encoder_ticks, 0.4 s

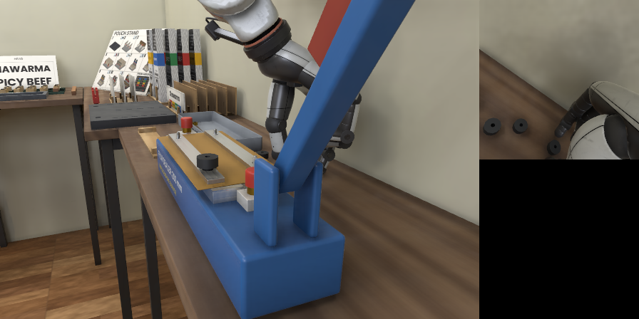R joints 7 13 91 -6 45 -20, 718 -44 21, 0 0 -100, 100 -2 0, 20, tips 21 38 176, 21 96 178, 9 62 105, -14 57 94, -30 56 85. Torso joints 204. Base. Camera 411 -507 205, 37 88 -31, 92 -39 0
2126,2200,3088,1977,2555,1820,20,21,38,176,21,96,178,9,62,105,-14,57,94,-30,56,85,204,0,0,2048

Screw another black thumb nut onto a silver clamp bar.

2125,2200,3087,1975,2556,1820,14,21,42,176,22,91,178,9,62,105,-14,57,93,-30,56,85,204,0,0,2048
